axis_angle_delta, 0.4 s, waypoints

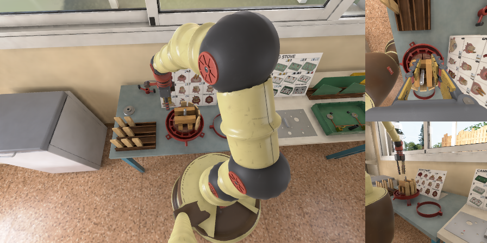R 505 65 1024, 0 -1 -100, 95 -31 0, 32. Base. Camera 36 168 1706, 44 -18 -88, -38 -93 0

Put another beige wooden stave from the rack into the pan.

position: -4.5 14.0 -4.0; rotation: 0.98 0.18 0.03 0.7
base: 0.0 0.0 0.0
